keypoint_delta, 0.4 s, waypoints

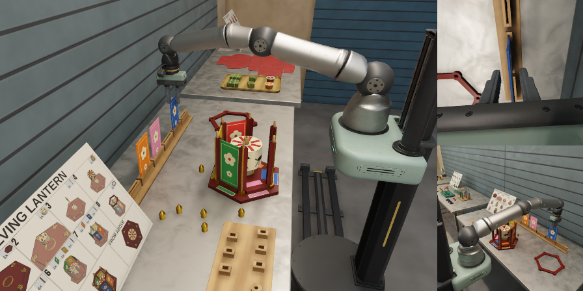R -186 538 1256, 1 100 -1, -98 1 20, 28. Base. Camera 1514, 0 52 86, 100 0 0

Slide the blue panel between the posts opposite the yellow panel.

R500503500501500500501500500 B500500500
